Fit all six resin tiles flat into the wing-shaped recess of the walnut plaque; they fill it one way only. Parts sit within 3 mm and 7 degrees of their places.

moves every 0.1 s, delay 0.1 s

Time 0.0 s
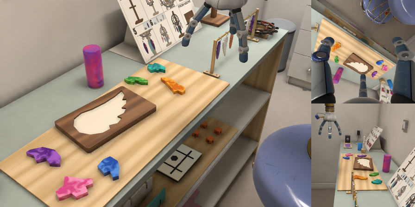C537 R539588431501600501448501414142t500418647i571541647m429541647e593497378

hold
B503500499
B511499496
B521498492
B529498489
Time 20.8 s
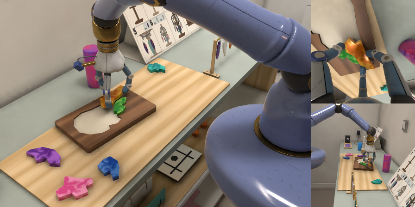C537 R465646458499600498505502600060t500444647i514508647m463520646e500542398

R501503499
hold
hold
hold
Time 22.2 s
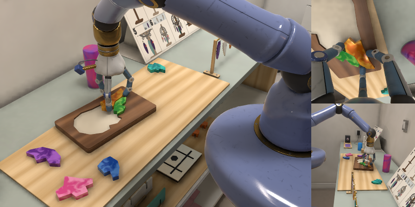C537 R465648458499600497504503600073t500435646i518510647m458523646e500543400

Rt500496500m495503500
Rt500506501i500500501m503499500
Rt500511502m507497501
Ri498499500
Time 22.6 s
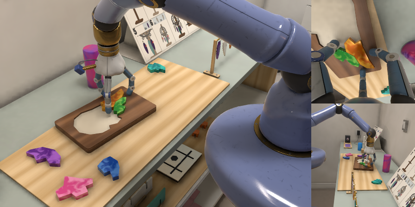C537 R465648458499600497504503600081t500432646i521513647m453526646e500543400

hold
Rt500502500
Rm502500500
hold
Rm502500500
R501498500m501500500
R500488500m499500500
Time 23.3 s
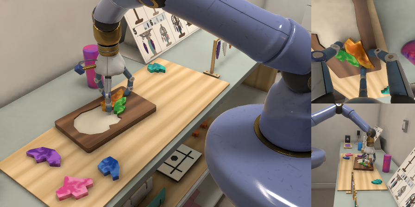C537 R465648458499600497504503600072t500438647i520512647m459524647e500543400

R502479502500502500500m499500500
R510481506500509500500
R521490511500519500500e503494498
R530497519500531500500
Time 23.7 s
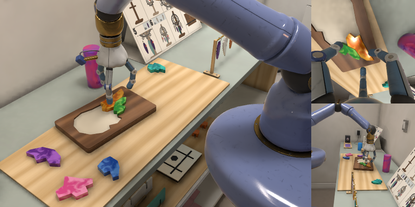C537 R469641460498600497517503598073t500438647i520512647m458524647e502539399

R534499527500540499500
R532500535500544499500
R526501541501545499500
R520501544501544499500e494521526
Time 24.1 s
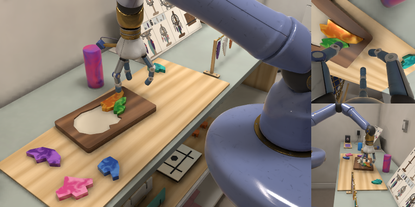C537 R480641473497600498565503576073t500438647i520512647m458524647e502540403

R517501545500544499500e495524529
R515500546500545499500e498524532
R513499546501545500500e501523533
R514498545501544500500e505522535
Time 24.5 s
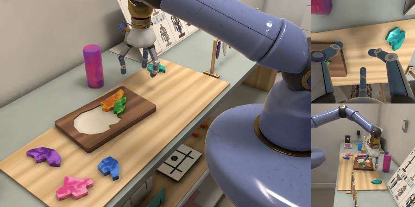C537 R487641493499600499598501521073t500438647i520512647m458524647e500549416

R516499544500543500500e509521536
R515506536500536500500
R511513526501526500500
R505514513501514500500
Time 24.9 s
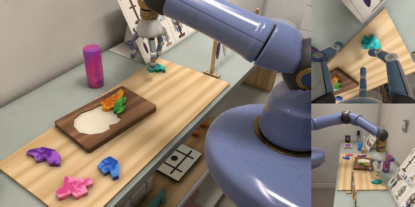C537 R493643511500600500594500465073t500438647i520512647m458524647e503559430

R502512505
R500507501
hold
hold
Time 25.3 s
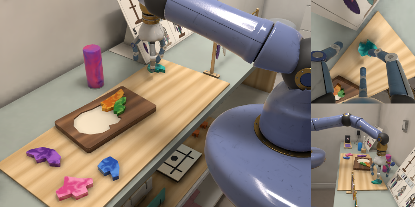C537 R494647513499600500590501457073t500438647i520512647m458524647e504563434

hold
Rt500525500i511506500m512493500
Rt500526500i512507501
Rt500524499i513507501m512493500
Rt500511500i513507501m510494500
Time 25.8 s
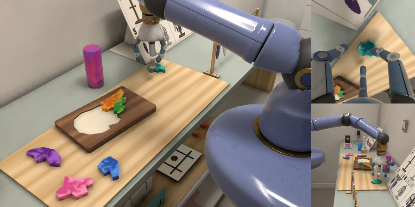C537 R494647513499600501591501458060t500457647i527516647m465520647e504563434

Rt500505500i513507500
Ri512507499
hold
hold
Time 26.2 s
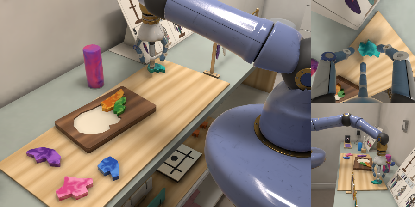C537 R494647513499600501591501458057t500468647i541524648m475515647e504563434

hold
hold
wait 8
R502505500
R504511500
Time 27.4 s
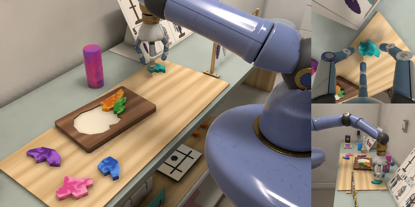C537 R494647513499600501591501458059t500468647i545526647m475514647e504563434

R503513500
R501511500
R500507500
hold
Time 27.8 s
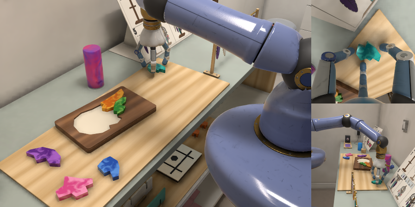C537 R495652513500600501591501458059t500468647i545526647m475514647e504565434

hold
hold
Rt500508500i494496500m508495500
hold
hold
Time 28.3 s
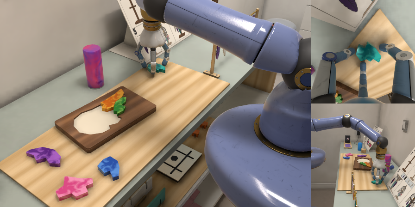C537 R495652513499600501591501458053t500471647i543525647m478512647e504565435

hold
Ri497499499m503499499
Rt500502499i496499499m505498498
Rt500503499i495498500m506497498
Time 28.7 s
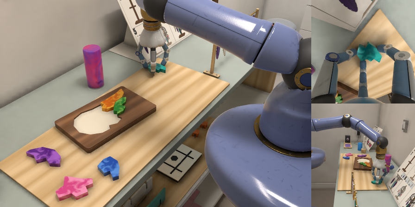C537 R495652513499600501591501458046t500474647i540523646m482510647e504565435

Rt500504498i495498500m507497497
Rt500504498i494497500m508497497
Ri494496500m508496497
hold
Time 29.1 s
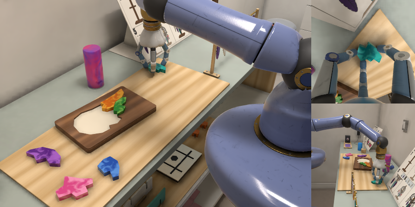C537 R495652513499600501591501458044t500475646i539523647m483510647e504565435

hold
R500484500
R499469498500499500500e500485494
R497469489500491500500e497481486
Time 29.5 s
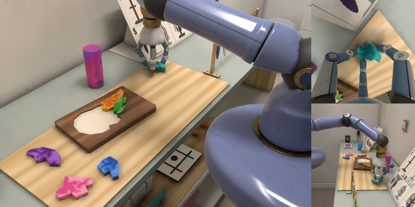C537 R495648513499600501591501458044t500475646i540523647m484509647e504564434

R493481477500482500500e493481478
R489491464500471500500e491479468
R486497454500462500500e491478461
R484499448500458499500e493478458
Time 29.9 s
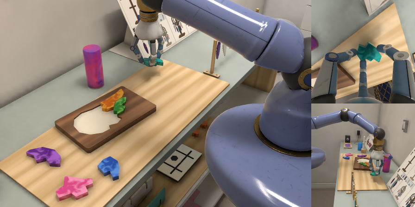C537 R491641501498600501599502488044t500475646i540522647m484509647e501555425

R483500447499457499500e496478459
R483499449499457499500e499478462
R482498450499457500500e502478464
R481499449499457500500
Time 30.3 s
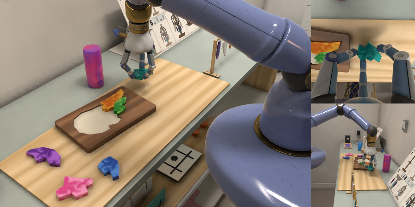C537 R483640476498600500583501556044t500475646i540522647m484509647e500543404

R480500448500457499500
R481499449500457499500
R483498449499458500500
R484499450499458500500e511485474
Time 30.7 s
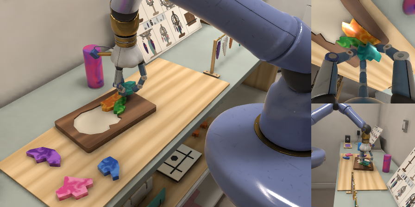C537 R476640455499600500541501591043t500475646i540522647m484509647e503536393

R484501452499459500500
R486503460500466500500
R490504471499476500500
R495507484499487500500
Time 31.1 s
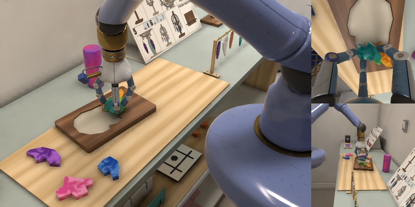C537 R471641436499600499488501599043t500475646i540523647m484509647e507531383

R497508495
R499506499
hold
hold
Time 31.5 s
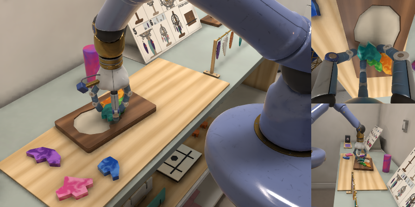C537 R470644434499600498481501598043t500475646i540523647m484509647e507531383

hold
R501501500501500500500
R501504500502500501500
R500506499
R500507499
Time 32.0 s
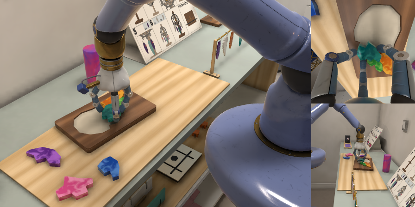C537 R470645434499600500482500598043t500475646i540523647m484509647e507531382

R501505501500501500500
R501503503
R501501502
hold
